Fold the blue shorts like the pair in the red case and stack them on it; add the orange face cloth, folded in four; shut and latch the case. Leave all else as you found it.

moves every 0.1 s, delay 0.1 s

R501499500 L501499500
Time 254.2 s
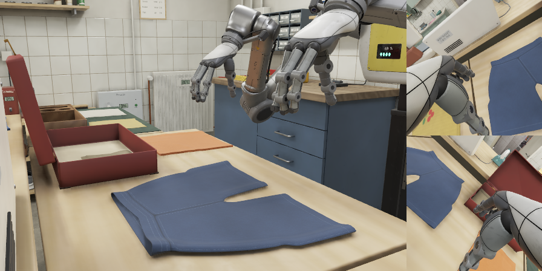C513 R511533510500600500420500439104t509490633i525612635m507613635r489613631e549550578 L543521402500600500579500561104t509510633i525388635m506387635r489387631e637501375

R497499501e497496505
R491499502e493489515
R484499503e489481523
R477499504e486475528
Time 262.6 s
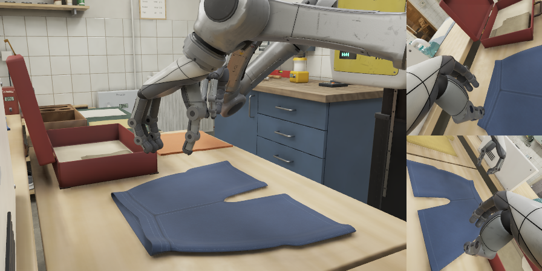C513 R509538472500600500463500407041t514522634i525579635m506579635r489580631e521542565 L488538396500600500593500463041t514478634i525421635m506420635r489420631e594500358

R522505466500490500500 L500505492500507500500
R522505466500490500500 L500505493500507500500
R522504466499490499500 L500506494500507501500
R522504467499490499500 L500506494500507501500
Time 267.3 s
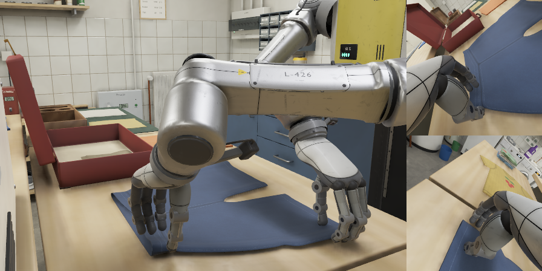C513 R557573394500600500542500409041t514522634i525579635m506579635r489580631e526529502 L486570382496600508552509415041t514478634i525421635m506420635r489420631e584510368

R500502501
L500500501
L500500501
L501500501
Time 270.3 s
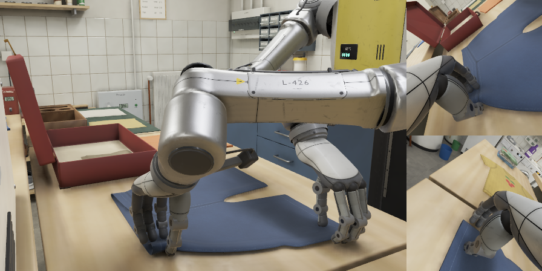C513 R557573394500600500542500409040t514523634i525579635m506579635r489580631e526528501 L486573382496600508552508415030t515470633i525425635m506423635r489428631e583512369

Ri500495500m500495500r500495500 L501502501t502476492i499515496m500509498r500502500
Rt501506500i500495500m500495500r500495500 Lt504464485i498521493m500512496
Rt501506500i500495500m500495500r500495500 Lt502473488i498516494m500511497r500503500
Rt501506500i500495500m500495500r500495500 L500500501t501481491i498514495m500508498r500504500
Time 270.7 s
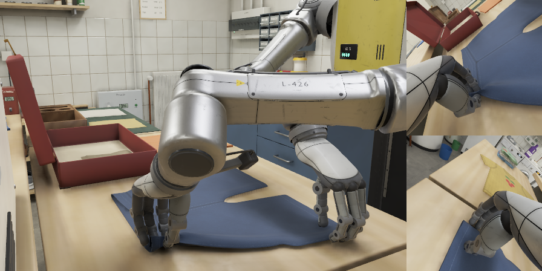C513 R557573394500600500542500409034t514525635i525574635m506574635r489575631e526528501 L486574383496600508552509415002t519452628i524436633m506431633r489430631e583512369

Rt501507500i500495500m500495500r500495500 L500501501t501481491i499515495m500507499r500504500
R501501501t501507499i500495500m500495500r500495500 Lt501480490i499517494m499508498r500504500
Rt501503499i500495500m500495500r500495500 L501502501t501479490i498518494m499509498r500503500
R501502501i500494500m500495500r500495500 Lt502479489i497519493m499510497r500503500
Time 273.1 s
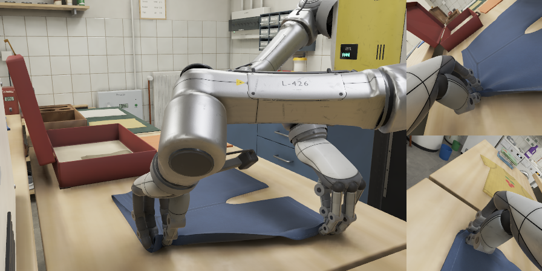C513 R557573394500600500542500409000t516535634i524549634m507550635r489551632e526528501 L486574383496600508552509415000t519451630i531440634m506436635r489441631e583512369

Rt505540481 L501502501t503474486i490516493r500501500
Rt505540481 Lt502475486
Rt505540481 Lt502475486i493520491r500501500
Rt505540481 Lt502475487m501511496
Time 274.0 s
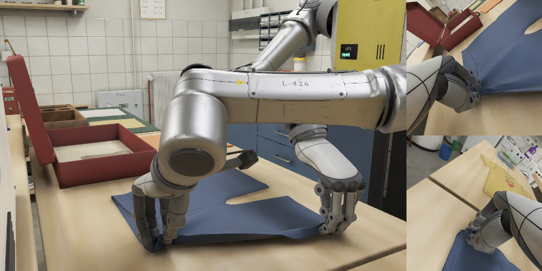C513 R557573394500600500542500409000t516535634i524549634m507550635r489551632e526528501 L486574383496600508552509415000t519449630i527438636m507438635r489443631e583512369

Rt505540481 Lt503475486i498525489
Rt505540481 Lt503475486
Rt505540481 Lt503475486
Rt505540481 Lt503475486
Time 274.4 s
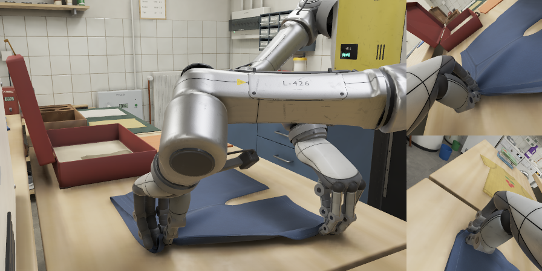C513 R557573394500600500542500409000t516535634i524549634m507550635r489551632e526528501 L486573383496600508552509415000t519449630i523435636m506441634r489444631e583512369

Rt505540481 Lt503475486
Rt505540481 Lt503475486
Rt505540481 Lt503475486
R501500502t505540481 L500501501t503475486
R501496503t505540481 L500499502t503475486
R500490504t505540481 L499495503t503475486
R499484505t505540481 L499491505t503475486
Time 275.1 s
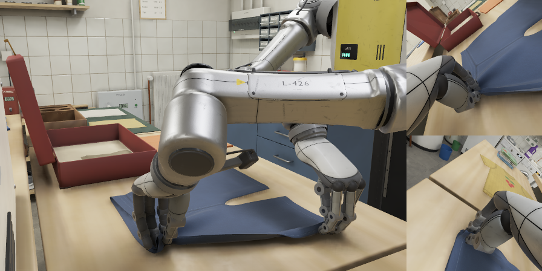C513 R556573394500600500542500409000t516535634i525549634m507550635r489551632e526528502 L486573383496600508552509415000t519449630i524436636m506441634r489444631e583512369

R498481507t505540481 L498488506t503475486
R498480509t505540481 L498487507t502475486
R497480511t505540481 L498487507t502475486
R495481512t505540481 L497488507t502475486
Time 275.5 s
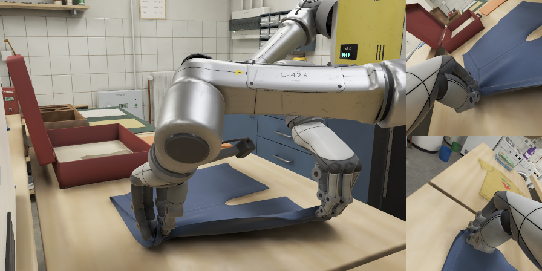C513 R555567396500600500542500409000t516536634i525550634m507550635r489551632e523526503 L485570384496600508552509415000t519448630i524436636m506441634r489444631e583511368

R495482513t505540481 L497488508t502475486
R495483513t505540481 L497489509t502475486
R495483513t505540481 L497489509t502475486r500501500
R495482513t505540481 L497489509t502475486
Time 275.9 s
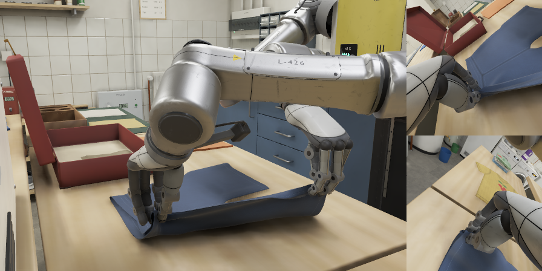C513 R553558401500600499542499409000t516536634i525550634m507550635r489551632e519524507 L483565387496600508552508415000t519448630i524436636m506441634r489444631e582509368

R495483512t505540481 L497490508t502475486
R495486511t505540481 L498491508t502475486
R497489509t505540481 L498493506t502475486
R498491507t505540481 L499495504t502475486
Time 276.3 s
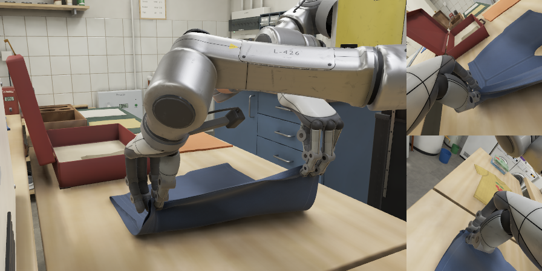C513 R550551406500600499542499409000t516536634i525550634m507551635r489551632e515521510 L482561390496600508552509415000t519448630i524436636m506441634r489445631e581508368

R499495504t505540481 L500497503t502475486
Rt505540481 Lt502475486
R501499501t505540481 Lt502475486i497526489
Rt505540481 Lt502475486
Rt505540481 Lt503475486
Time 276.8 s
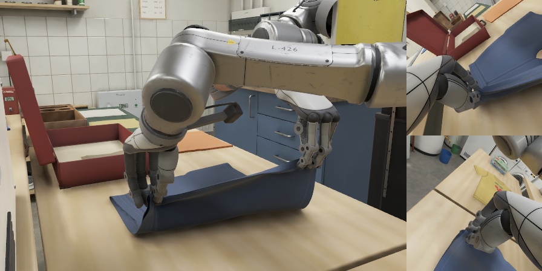C513 R550549408500600500542500409000t516536634i525550634m507551635r489551632e514520511 L481560391496600508552509415000t519449630i523436636m506441634r489445631e581507368

Rt505540481 Lt503474485i498526488
Rt505540481 Lt503474485
R500496504501500500500t505540481 L500497503t503474485
R498494507t505540481 L499496504t503475486
R496491511t505540481 L498494506501500501500t503475486m500510495
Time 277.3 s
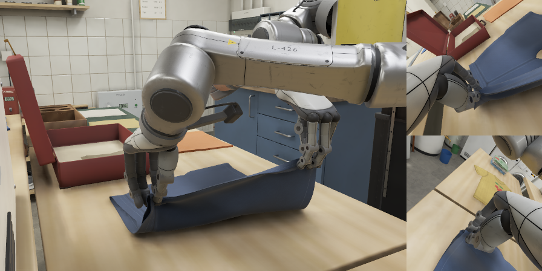C513 R549549408500600500542500409000t516536634i525550634m507551635r489551632e513520511 L481560391496600508552509415000t519448630i526437636m506441634r489445631e581507369

R494488514501500500500t505540481 L498493508t503475486
R493486516502500501500t505540481 L497493509501500501500t503475486
R493485516t505540481 L497492509501500501500t503475486
R492485517502500501500t505540481 L497492509501500501500t503475486
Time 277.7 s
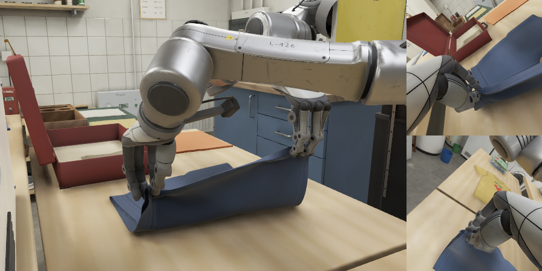C513 R547544413499600502542502409000t516536634i525550634m507551635r489551632e510517515 L480558394495599509552510415000t519448630i527437636m506441634r489445631e580507369

R492485517t505540481 L496492510501500501500t503475486
R492486518502499500500t505540481 L496493510502500501500t503475486
R492487519502499500500t505540481 L496493510t503475486
R491489519503500501500t505540481 L496494510502500501500t503475486
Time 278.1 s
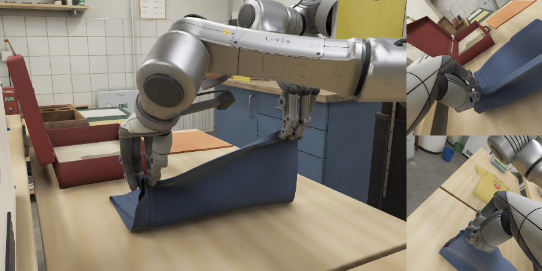C513 R543539419498600503542504409000t516536634i525550634m507551635r489551632e506513520 L478555397494599511552512416000t519448630i527437636m506441634r489445631e579507370

R491491519504500502500t505540480 L496494510503500501500t503475486
R491492520504500502500t505540480 L497495510503500501500t503475486e495499504
R491494521504500501500t505540480 L496496511503500502500t503475486i494525489e495499504
R491495521504500501500t505540480 L496497511503500502500t503475486
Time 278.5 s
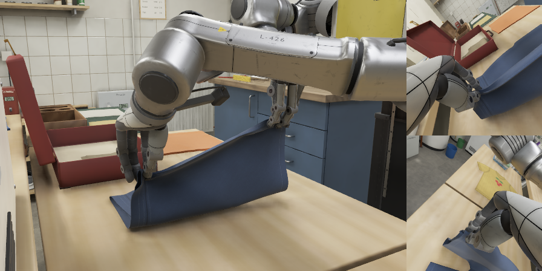C513 R539534428496600508542509410000t516536634i525550634m507551635r489551632e503510525 L476553402493599515552517416000t519448630i527437636m506441634r489445631e577507371

R490496521504500502500t505540480 L496498510503500502500t503474486
R491498521504500502500t505540480 L496500510503500502500t503474485
R491501520504500502500t505540480 L496500511503500502500t503474485m500511495r500501500
R491505520504500502500t505540480 L496501511503500502500t503474485i495526488
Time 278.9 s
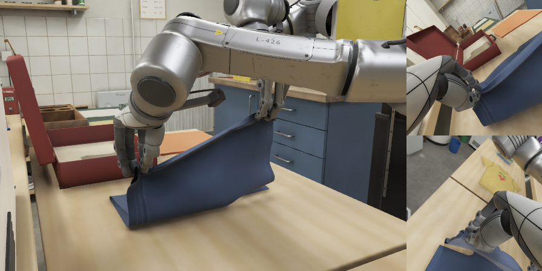C513 R534533437494599513542515410000t516536634i525550634m507551635r489551632e500507531 L474552406490598520551522417000t519448630i526436637m506440635r489445631e576508372

R492508519505500502500t505540480 L496501510503499502500t503474485
R492510519505500502500t505540480 L496502509503499501500t503474485
R492511518505500502500t505540480 L496504509503500501500t503474486i497527488
R492511518504500502500t505540480 L496504510503500502500t503474486
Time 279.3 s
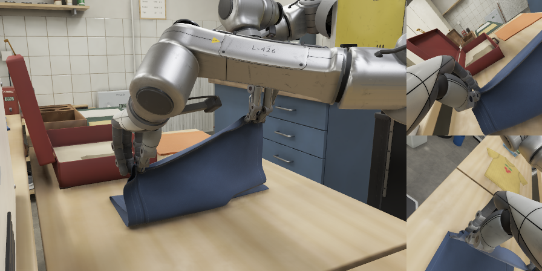C513 R530537445491598520541522412000t516536634i525550634m507551635r489551632e499506537 L471553410488596524551527418000t519448630i523435637m506441635r489446631e575510374

R492510519504500502500t505540480 L496504510503500502500t503474486
R492510519505500503500t505540480 L496504510503500502500t503474485
R492511518505500503500t505540480 L497505509504500502500t503474485i494527488m500512494
R492512517504500502500t505540480 L497505508504500502500t503474485
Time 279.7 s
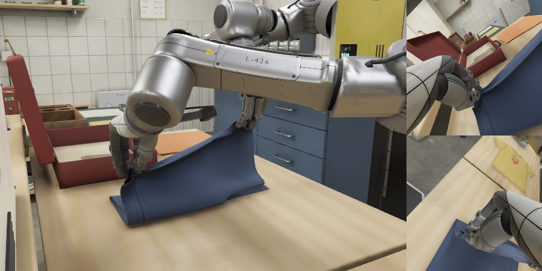C513 R526542453487596526540529413000t516536634i525550634m507551635r489551632e498506543 L469555414486595529550532420000t519447631i527436637m506440635r489446631e574513377

R493513517504500502500t505540480 L497505509503500502500t503474485
R494514516505500502500t505540480 L497506509503500502500t503474485
R494515515504500502500t505540480 L497506508503500502500t503474485
R494517514504500502500t505540480 L497507507503500502500t503474485
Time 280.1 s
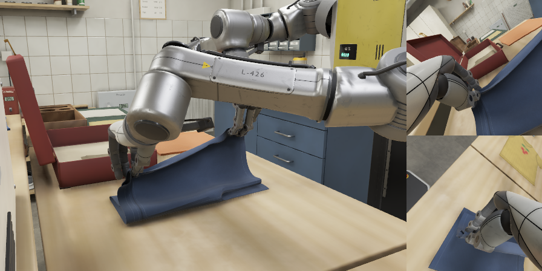C513 R522547461485593532540536415000t516536634i525550634m507551635r489551632e498507548 L467558418483593534549538422000t519447631i526435637m506440635r489446631e573516380

R495518514504500502500t505540480 L497507507503499502500t503474485
R495518513504500502500t505540480 L497508507503500502500t503474485
R495518513504500502500t505540480 L498508507503500502500t503474485
R494517513504500502500t505540480 L498508506503500502500t503474485
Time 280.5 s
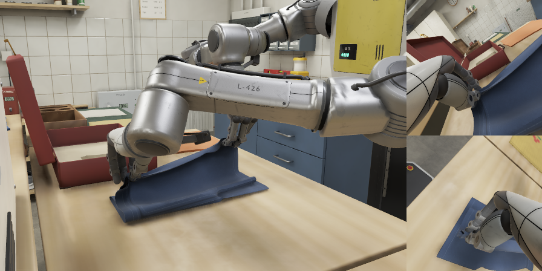C513 R519555466482591537539541418000t516537634i525550634m507551635r489551632e499510552 L465562421481590538548543424000t519447631i526435637m506440635r489446631e571519383

R495518514504501502500t505540480 L498508506503500502500t503474485
R495516513504501502500t505540480 L498507506503500501500t503474485
R496514511503500502500t505540480 L498506505503500501500t503474485
R497511508502500502500t505539480 L499504504t503474485
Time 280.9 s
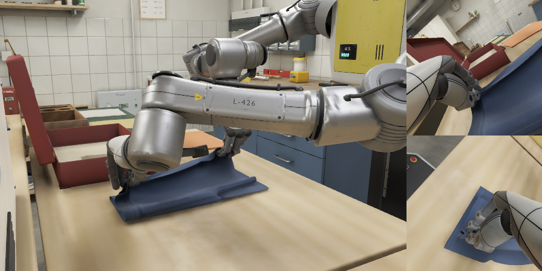C513 R516563472480588543537547420000t516537634i525550634m507551635r489551632e500512555 L464566424479588543547547426000t519447631i526435637m506440635r489446631e570522387

R499508506502500501500t505539480 L500502502501499501500t503474485
R500504504t505539481 L500501501t503474485
R501501502t505539481 Lt503474485
Rt505539481 Lt503474485
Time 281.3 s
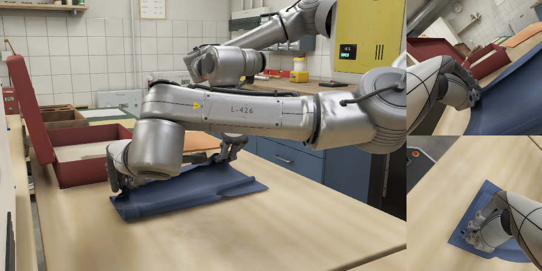C513 R515567474478587545537550421000t516537634i525550634m507551635r489551632e501513556 L463568425478587544547550427000t519447631i526435637m506440635r489446631e570523389

Rt505539481 Lt503474485
Rt505539481 Lt503474485
R503497498t505539481 L502497499t503474485
R505494495t505539481 L502496498t503474485
R507490490499501500500t505539481 L503495496499500500500t503474485
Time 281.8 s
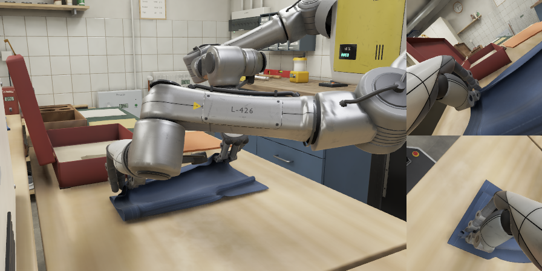C513 R515566474478587545537550421000t516537634i525550634m507551635r489551632e500513556 L463567425477587544547550427000t519447631i526435637m506440635r489446631e570523389

R508487487498501499500t505539481 L503494495t503474485
R510485484498500499500t505539481 L504493494499500500500t503474485
R510483483498500499500t505539481 L504492494499500499500t503474485
R510483483498500499500t505539481 L505493495499500499500t503474485
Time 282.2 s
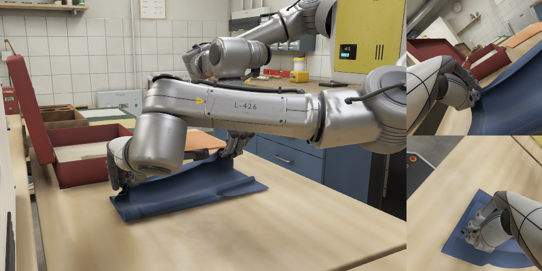C513 R518561468479588543537548420000t516537634i525550634m507551635r489551632e500511551 L464565423478587543547548426000t519447631i526435637m506440635r489446631e571522387

R510483483498501499500t505539481 L504493496498501500500t503474485
R510484483498501499500t505539481 L504493495t503474485
R510484482498500499500t505539481 L504492495499500499500t503474485
R510483482498500499500t505539481 L505493495499500499500t503474485e499493495
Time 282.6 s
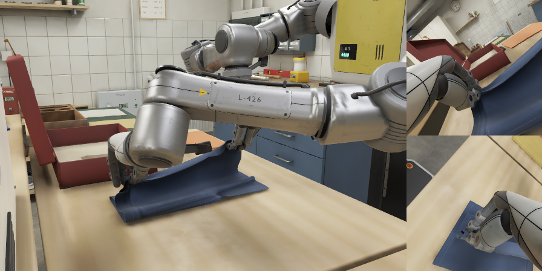C513 R522554460480589540537545419000t516537634i525550634m507551635r489551632e499509543 L466563420479588542547547425000t519447631i526435637m506440635r489446631e572521384

R510483483498500499500t505539481 L504493495t503474485
R510484483498500499500t505539481 L504493495499500500500t503474485
R509484483498500499500t505539481 L504493496499500499500t503474485
R509484483497500499500t505539481 L504493496499500499500t503474485
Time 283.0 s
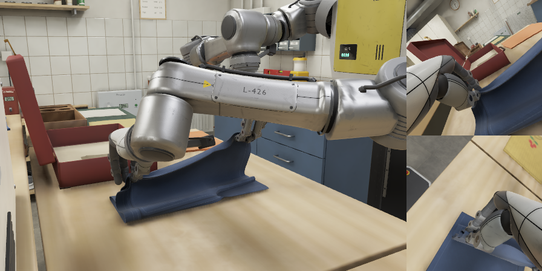C513 R526548452482591538538542418000t516537634i525550634m507551635r489551632e499506535 L467560418479589540547545424000t519447631i526435637m506440635r489446631e573519382

R510483484t505539481 L504493496t503474485
R510484484498500500500t505539481 L504493496498500500500t503474485r500501500
R509484484498500500500t505539481 L504494497t503474485
R507490489t505539481 Lt503474485
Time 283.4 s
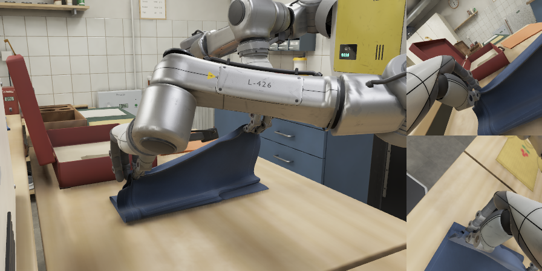C513 R530541444482592535538539416000t516537634i525550634m507551635r489551632e500503528 L468558415480590538548543424000t519447631i526435637m506440635r489446631e575518379

R503498497t505539481 Lt503474485
R499507507t505539481 L500501503t503474485
R496514514501501500500t505539481 L499503505501500500500t503474485
R494518517502500501500t505539481 L498504506t503474485
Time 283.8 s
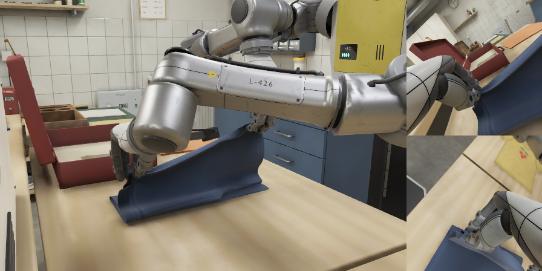C513 R531542443483592535538539416000t516537634i525550634m507551635r489551632e500503526 L468558415480590539548543424000t519447631i526435637m506440635r489447631e575518379

R493519516502500501500t505539481 L498504507501500501500t503474485
R494518516502500501500t505539481 L498505507501500501500t503474485
R494518517502500502500t505539481 L499505506t503474485
R494518517502500502500t505539481 L499505506501500501500t503474485
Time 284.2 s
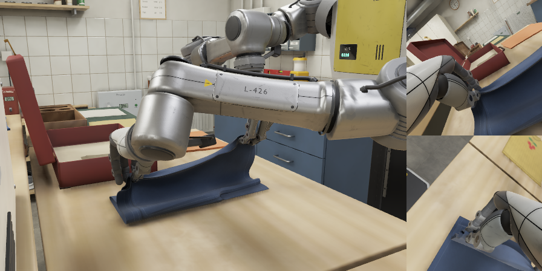C513 R527550450481591538537542417000t516537634i525550634m507551635r489551632e500507532 L467561418479589540547545424000t519447631i526435637m506440635r489447631e574519381

R494517517502500501500t505539481 L498505507t503474485
R493517517503500501500t505539481 L498505507502500501500t503474485
R492517517503500501500t505539481 L499505506t503474485
R492517518502500501500t505539481 L499506505501500501500t503474485
